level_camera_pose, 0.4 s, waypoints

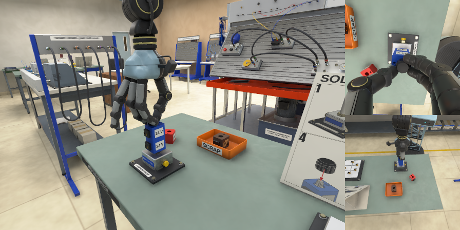R -69 172 503, 0 100 -1, -74 -1 -67, 18, tips 0 -22 174, 30 10 177, 0 20 177, -30 95 176. Camera 1135, -1 33 95, 100 4 0
R483543376500600499426499433018t500500500i500500500m500500500r500500500

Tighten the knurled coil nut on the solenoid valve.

R483543376500600500426500433022t500498500i500502500m500502499
